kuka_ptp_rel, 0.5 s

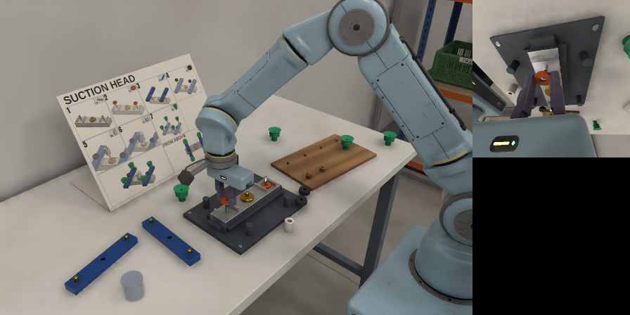R joints -16 35 11 103 -20 52 103, 519 208 939, -4 2 -100, 100 4 -4, 25. Torso joints 518. Base. Camera -38 772 1535, 57 -63 -53, -74 -67 0

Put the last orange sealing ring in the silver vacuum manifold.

PTP_REL {A1 0.43, A2 1.06, A3 1.43, A4 -0.22, A5 -1.88, A6 -0.40, A7 -5.79}
GRIP(21.0)
